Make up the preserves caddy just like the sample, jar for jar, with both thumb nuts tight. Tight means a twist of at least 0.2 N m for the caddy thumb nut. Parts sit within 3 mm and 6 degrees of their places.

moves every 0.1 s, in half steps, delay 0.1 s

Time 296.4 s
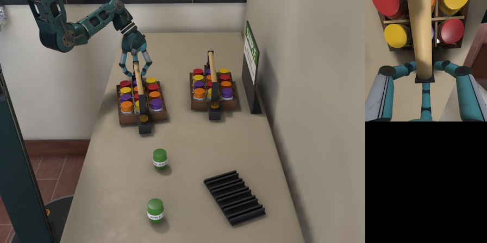C537 R452685582500600500407500538041t500471652i525514652m474515652e401627532

R489502489500438500500
R490500477500442500500
R496500472502464500500
R504500476502498500500
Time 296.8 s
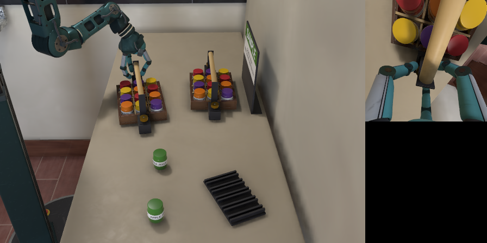C537 R450686579500600499400500503042t500471652i525514652m474515652e398628525

R509502489500528500500
R512502503500546500500
R515502509500552500500
R518500504500554500500
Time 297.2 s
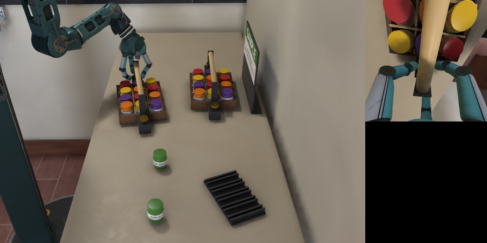C537 R451686577499600501403499523044t500471652i525514652m471517653e398628525

R518498496498554500500m505497499
R514498499498550500500
R509498509498540500500m507496499
R496498522500504500500m507496499
